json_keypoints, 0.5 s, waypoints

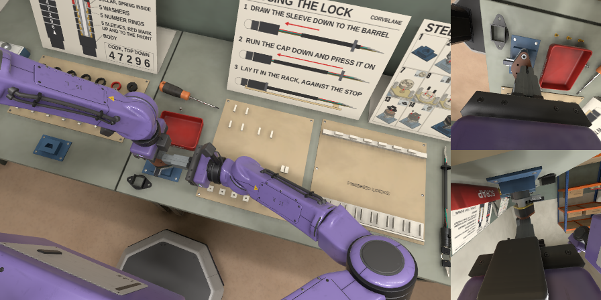R 398 11 85, -7 98 -20, -100 -7 -1, 0. L 405 41 86, 0 0 -100, 100 7 0, 3. Base. Camera 218 -217 787, 34 13 -93, 34 -94 0
{"right": {"points": [406.7, -106.2, 108.7, 408.1, 11.8, 84.9, 388.2, 10.3, 84.7]}, "left": {"points": [405.0, 41.0, 206.1, 416.7, 41.8, 86.2, 394.0, 40.2, 86.1]}, "base": [0.0, 0.0, 0.000]}

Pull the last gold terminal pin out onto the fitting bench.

{"right": {"points": [407.1, -106.5, 106.1, 408.6, 11.3, 81.0, 388.7, 9.8, 80.9]}, "left": {"points": [405.9, 40.6, 216.3, 416.2, 41.3, 96.4, 396.3, 39.8, 96.3]}, "base": [0.1, 0.1, 0.000]}
